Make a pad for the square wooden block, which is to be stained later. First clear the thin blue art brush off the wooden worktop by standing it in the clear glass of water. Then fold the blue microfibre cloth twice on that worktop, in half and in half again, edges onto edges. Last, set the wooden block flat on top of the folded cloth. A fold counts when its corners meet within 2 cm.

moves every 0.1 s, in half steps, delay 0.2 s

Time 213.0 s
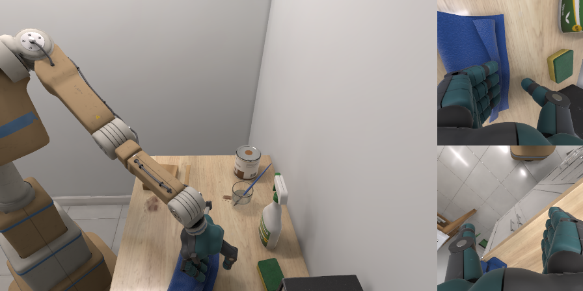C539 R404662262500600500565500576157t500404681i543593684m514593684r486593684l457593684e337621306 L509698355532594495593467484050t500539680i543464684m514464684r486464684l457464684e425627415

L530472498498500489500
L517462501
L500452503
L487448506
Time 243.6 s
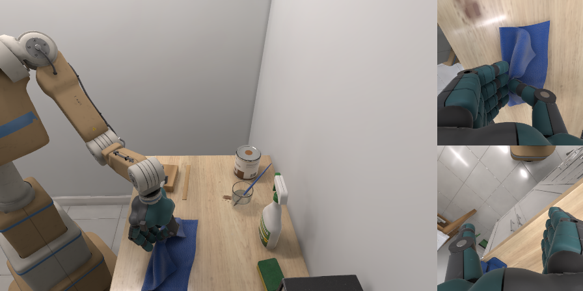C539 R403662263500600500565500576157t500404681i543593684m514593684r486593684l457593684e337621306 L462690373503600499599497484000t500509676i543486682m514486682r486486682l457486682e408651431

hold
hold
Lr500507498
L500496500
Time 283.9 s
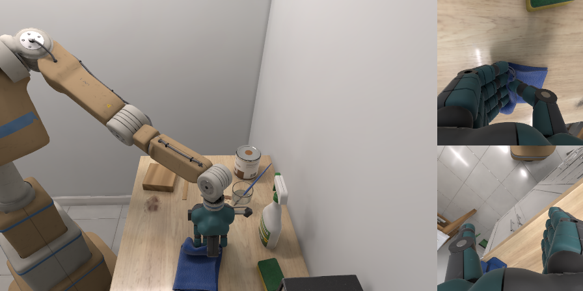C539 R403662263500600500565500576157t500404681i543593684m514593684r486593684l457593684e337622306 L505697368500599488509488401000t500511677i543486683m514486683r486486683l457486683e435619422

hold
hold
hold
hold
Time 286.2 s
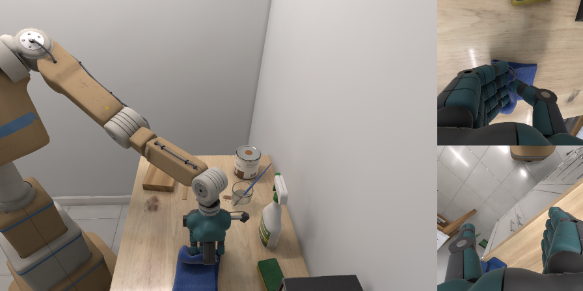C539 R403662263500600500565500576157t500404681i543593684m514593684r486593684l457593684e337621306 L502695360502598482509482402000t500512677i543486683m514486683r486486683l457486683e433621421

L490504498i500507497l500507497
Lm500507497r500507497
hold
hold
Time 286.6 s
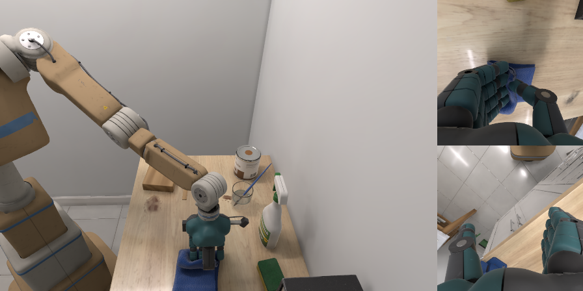C539 R403662263500600500565500576157t500404681i543593684m514593684r486593684l457593684e337622306 L502698358502598481509481402000t500512677i543486683m514486683r486486683l457486683e433619418

L490490498497500500500t500489496i500505498m500505498r500505498l500505498
L492488491496500501500t500497499i500501499m500502499r500502499l500501499
L491486487494500500500t500511503i500492501m500492501r500492501l500492501
L489484488t500521503i500484501m500484501r500484501l500484501
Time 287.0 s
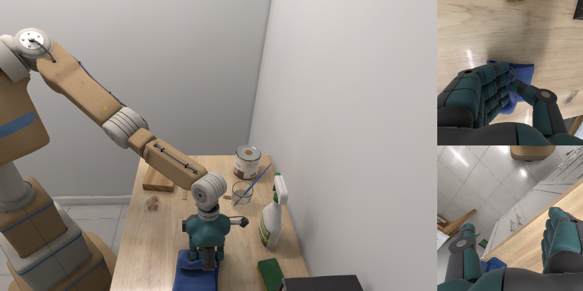C539 R403662263500600500565500576157t500404681i543593684m514593684r486593684l457593684e336622306 L502697357502598480509480402000t500512677i543486683m514486683r486486683l457486683e433619419

L489488496497498500500t500526503i500484501m500481501r500481501l500484501
L491490502t500519502i500489500m500487500r500487500l500489500
Lt500510501m500495500r500495500
Lt500503500
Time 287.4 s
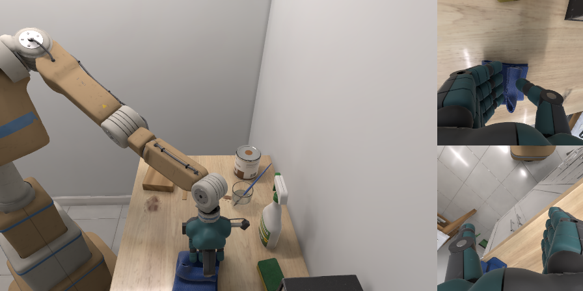C539 R403662263500600500565500576157t500404681i543593684m514593684r486593684l457593684e337622306 L503696354502597478509478403034t500530680i543470684m514470684r486470684l457470684e433617417

hold
hold
L488492508
hold
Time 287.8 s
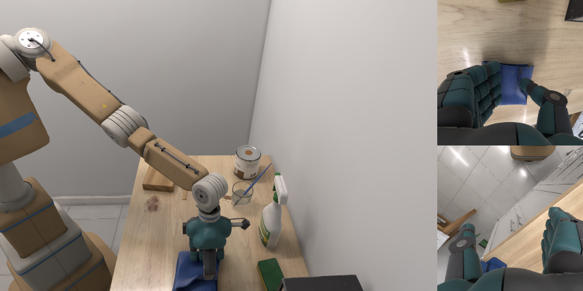C539 R403662263500600500565500576157t500404681i543593684m514593684r486593684l457593684e336622306 L503696354502597477509477403042t500535680i543468684m514468684r486468684l457468684e433616416

L488492508
hold
hold
L490472504497500500500t500503500i500497500m500497500r500497500l500497500
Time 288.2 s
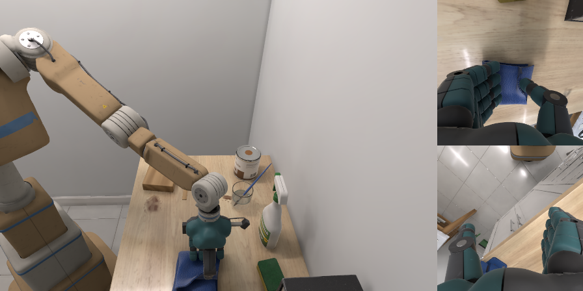C539 R403662263500600500565500576157t500404681i543593684m514593684r486593684l457593684e336622306 L503696354502597477509477403042t500535680i543468684m514468684r486468684l457468684e433617417

L490450504494500500500t500508500i500492500m500492500r500492500l500492500
L492446509499500498500t500509500i500491500m500491500r500491500l500491500
L493456514503500500500i500494500m500494500r500494500l500494500
L495470510
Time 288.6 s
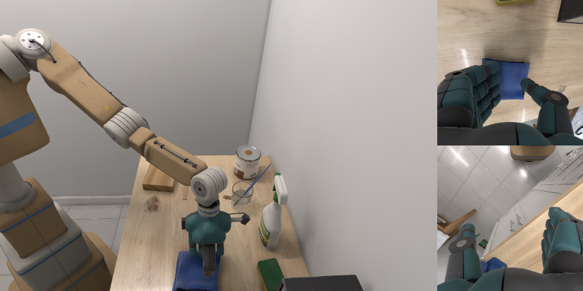C539 R403662263500600500565500576157t500404681i543593684m514593684r486593684l457593684e336622306 L502690354502597476510475404050t500539680i543463684m514463684r486463684l457463684e433620420

hold
hold
hold
hold
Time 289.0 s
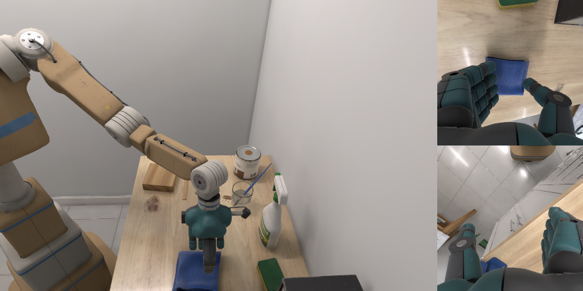C539 R403662263500600500565500576157t500404681i543593684m514593684r486593684l457593684e337621306 L502686356502597477510477403059t500544680i543459684m514459684r486459684l457459684e434620421

L493494504
L489500496500502500500t500499500i500501500m500501500r500501500l500501500
L484512485499504498500t500494499i500503499m500503499r500503499l500503499
L476522470497504500500t500498500i500503500m500503500r500503500l500503500
L473532463496504498500t500496500i500502500m500502500r500502500l500502500
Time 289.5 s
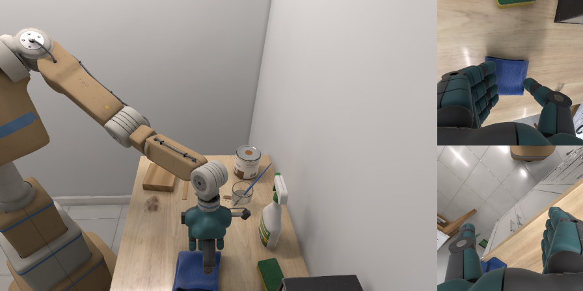C539 R403662263500600500565500576157t500404681i543593684m514593684r486593684l457593684e336622306 L502687355502597477508477403059t500544680i543459684m514459684r486459684l457459684e433620421

L475532466496504498500t500489498i500505499m500505499r500505499l500505499
L481530485t500498500i500501500m500501500r500501500l500501500
L487518498t500492498i500504499m500504499r500504499l500504499
Lt500503501i500500501m500500501r500500501l500500501
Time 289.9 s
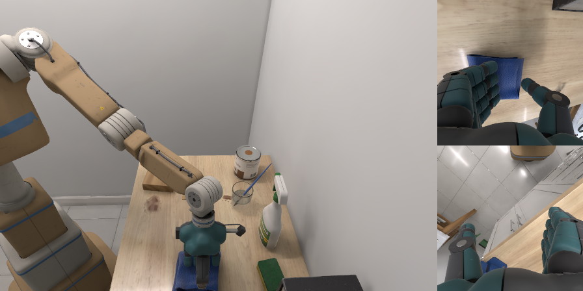C539 R403662262500600500565500576157t500404681i543593684m514593684r486593684l457593684e337622306 L499695347501597475505475403048t500537680i543464683m514464683r486464683l457464683e431618415

hold
hold
hold
hold
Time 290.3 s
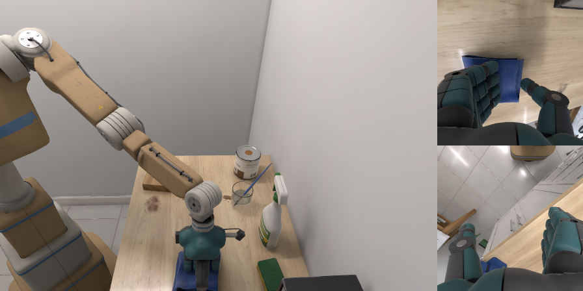C539 R403662263500600500565500576157t500404681i543593684m514593684r486593684l457593684e336622306 L499697346501597474505474403048t500538680i543464684m514464684r486464684l457464684e431616413

L488494508
L487498509
L487500509
L487502509
L487502509
hold
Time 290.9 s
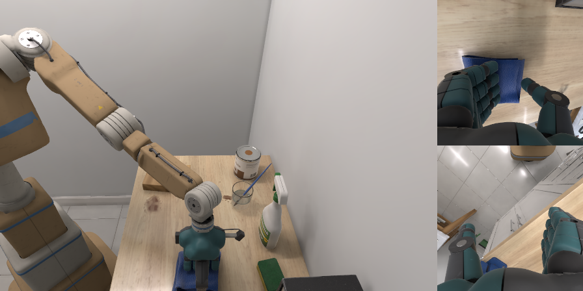C539 R403662263500600500565500576157t500404681i543593684m514593684r486593684l457593684e336622306 L499698346501597475506474403049t500539680i543464684m514464684r486464684l457464684e431616412

hold
L488492508499500498500
L487494509i500500499m500500499r500500499l500500499
L487494509
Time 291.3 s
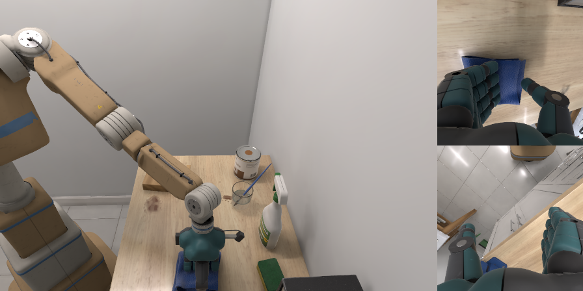C539 R403662263500600500565500576157t500404681i543593684m514593684r486593684l457593684e336622306 L499699346501597475505474403049t500539680i543464684m514464684r486464684l457464684e431615412

hold
Li500499500m500499500r500499500l500499500
hold
L487494509500500500500
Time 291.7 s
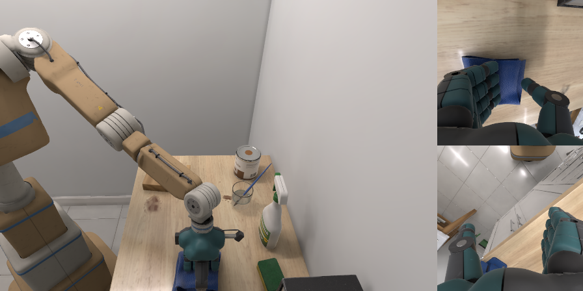C539 R403662263500600500565500576157t500404681i543593684m514593684r486593684l457593684e337622306 L499699347502597474505474404049t500539680i543464683m514464683r486464683l457464683e431617413

L476496515501506502500m500499501r500499501l500499501
L467496523503514500500
R495496504 L463498525504522499500
L466500522504528499500m500499500r500499500l500499500
L469498516503530500500
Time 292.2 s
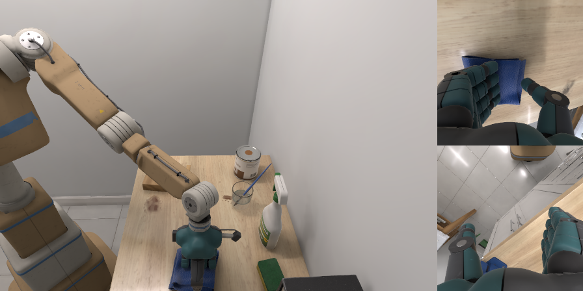C539 R403662262500600500565500576157t500404681i543593684m514593684r486593684l457593684e337622306 L496699348500597476501476403049t500539680i543464683m514464683r486464683l457464683e430621415

L469500516503532500500
L471498515503532500500
L472500517503532500500
L472498517503532500500
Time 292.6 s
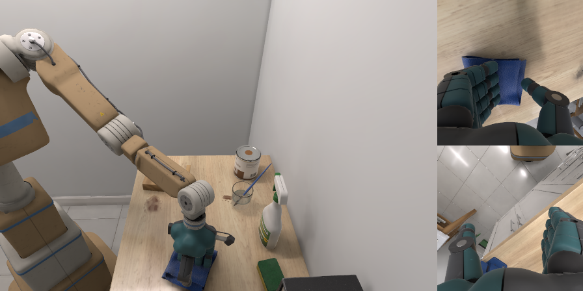C539 R403662263500600500565500576157t500404681i543593684m514593684r486593684l457593684e336622306 L490700352495598479477479405050t500539680i543464683m514464683r486464683l457464683e428626418

L471498518504532499500m500499501r500499501l500499501
L472500519503532497500i500500501
L473500518502532499500
L475498517502532499500
